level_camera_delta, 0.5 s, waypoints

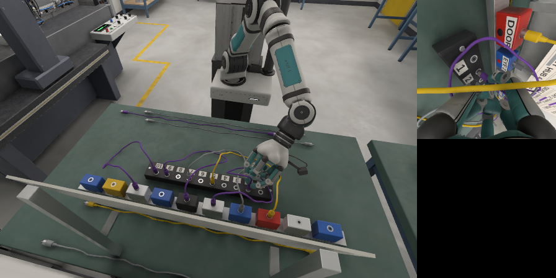R 136 552 307, -53 69 -49, -81 -59 4, 23, tips 0 23 110, 12 1 145, -16 -18 82, -2 11 144, -23 -8 146. Base. Camera 619, 0 75 66, 100 0 0

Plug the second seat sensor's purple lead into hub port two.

R503516503501500500486t500504491i491501495m503501511r503491495l500500500
